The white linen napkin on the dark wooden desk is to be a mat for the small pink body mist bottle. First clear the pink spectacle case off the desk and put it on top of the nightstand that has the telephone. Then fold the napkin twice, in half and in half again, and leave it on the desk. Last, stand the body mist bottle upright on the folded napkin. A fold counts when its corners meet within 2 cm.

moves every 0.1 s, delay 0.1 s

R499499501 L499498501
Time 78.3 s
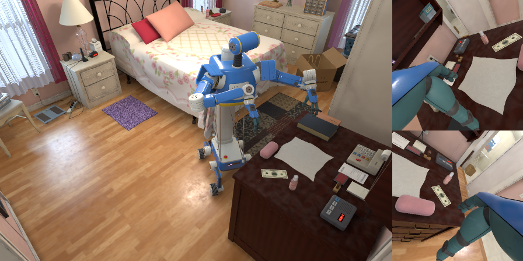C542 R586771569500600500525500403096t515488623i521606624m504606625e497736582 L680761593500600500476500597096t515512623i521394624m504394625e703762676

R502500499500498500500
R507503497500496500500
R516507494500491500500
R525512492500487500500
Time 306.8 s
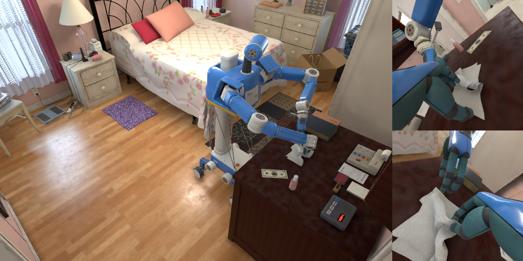C542 R673814546493600507569500572000t514541622i521555624m504557624e585746542 L670808576503598478518521596066t515494624i521413626m504413625e708749683

L495498502495518498500
L496498501495518498500
L496498501495518497500
L497497500495517497500
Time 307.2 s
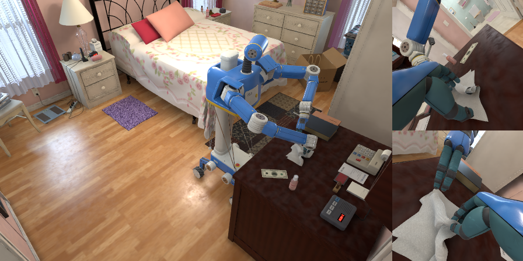C542 R674814546493600507569500572000t514541622i521555624m504557624e585746542 L669808576499596471542527587066t515494624i521413626m504413625e709742683

L496498500496516497500
L495498501496516498500
L495498502496516498500
L497498502496514498500
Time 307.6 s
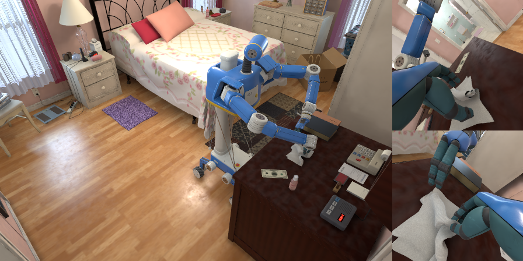C542 R673814546493600507569499572000t514541622i521555624m504557624e585746542 L667807575495594466562530573066t515494624i521413626m504413625e708744683

L497498501496510499500
hold
L498498500499502500500
hold
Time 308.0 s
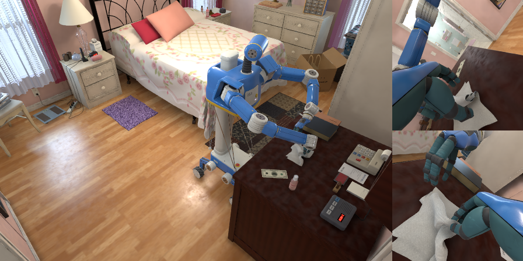C542 R674814546493600507569500572000t514541622i521555624m504557624e585746542 L667807576491592462572532562066t515494624i521413626m504413625e708753685

hold
hold
Lt500501500i499498500m500503500
Lt500506501i498492501m500520492
Lt500513500i496486499m501536475
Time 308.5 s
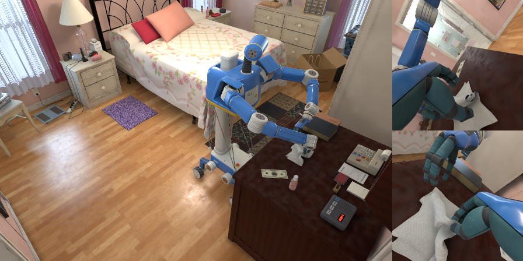C542 R673814546493600507569500572000t514541622i521555624m504557624e585746542 L666807575491592462572532561066t515494624i521412626m504415625e708753685

Lt500516499i495485498m502536458
Lt500512498m501523460
Lm500508478
Lm501502493
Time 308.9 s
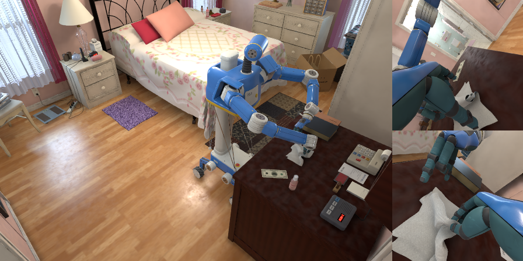C542 R673814546493600507569500572000t514541622i521555624m504557624e585746542 L666807575491592462572532561070t515511623i516395624m506456581e708753685

Lm501500496
hold
Lm500500497
hold
